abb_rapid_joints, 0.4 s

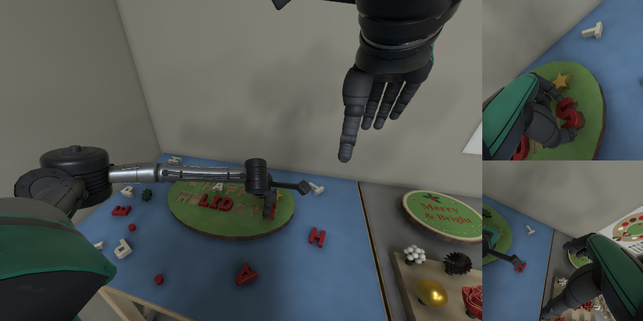R joints 119 14 -78 99 -101 100 -98, 426 67 381, 0 0 -100, 100 0 0, 96, tips 15 -12 123, 21 106 124, 4 106 125, -13 107 122, -28 104 102. L joints 74 60 -86 111 39 -69 77, 523 240 54, 0 0 -100, -96 -27 0, 29, tips 15 -16 124, 15 -76 125, 7 -45 62, -10 -42 56, -22 -41 51. Torso joints 286. Base. Head 33 29. Camera 113 50 521, 69 48 -55, 55 -84 -5
T_ROB_R: MoveAbsJ [119.0,14.3,-78.3,99.0,-100.9,100.3,-97.7], vmax, fine, tool0;
T_ROB_R: g_MoveTo 96.0;
T_ROB_R: Set_thumb [14.9,-12.0,123.1];
T_ROB_R: Set_index [21.1,105.6,124.2];
T_ROB_R: Set_middle [3.9,106.2,125.3];
T_ROB_R: Set_ring [-12.6,106.7,121.6];
T_ROB_R: Set_little [-28.2,104.3,102.2];
T_ROB_L: MoveAbsJ [74.3,60.2,-86.2,110.8,38.9,-68.8,76.9], vmax, fine, tool0;
T_ROB_L: g_MoveTo 29.1;
T_ROB_L: Set_thumb [14.5,-16.4,124.4];
T_ROB_L: Set_index [14.5,-75.8,125.2];
T_ROB_L: Set_middle [6.7,-45.3,62.3];
T_ROB_L: Set_ring [-10.0,-42.4,56.1];
T_ROB_L: Set_little [-21.7,-41.5,51.2];
Set_torso [286.1];
Set_base [0.0,0.0,0.0];
Set_head [33.3,29.3];

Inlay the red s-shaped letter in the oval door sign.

T_ROB_L: MoveAbsJ [73.4,59.2,-86.5,109.0,38.8,-68.3,76.6], vmax, fine, tool0;
T_ROB_L: g_MoveTo 14.1;
T_ROB_L: Set_thumb [16.1,-34.8,121.3];
T_ROB_L: Set_index [16.9,-59.1,121.8];
T_ROB_L: Set_middle [6.7,-44.5,62.8];
T_ROB_L: Set_ring [-10.5,-41.9,56.5];
T_ROB_L: Set_little [-21.0,-40.6,51.9];
Set_base [0.1,0.0,0.0];
